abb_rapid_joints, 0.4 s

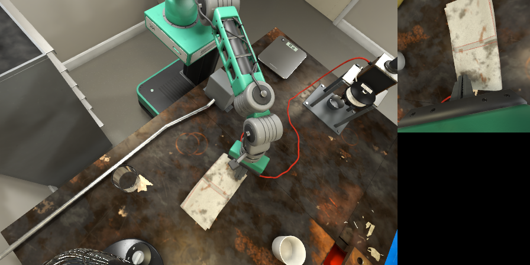R joints -64 62 5 37 -1 61 55, 385 658 883, 11 24 -96, 17 -96 -22, 2. Torso joints 497. Camera 657 576 1579, -36 -17 -92, -70 69 15
MoveAbsJ [-63.5,61.5,4.9,37.5,-0.6,60.7,55.2], vmax, fine, tool0;
g_MoveTo 2.0;
Set_torso [496.9];

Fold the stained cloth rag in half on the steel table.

MoveAbsJ [-64.1,63.6,3.6,35.2,0.2,61.8,55.0], vmax, fine, tool0;
g_MoveTo 26.0;
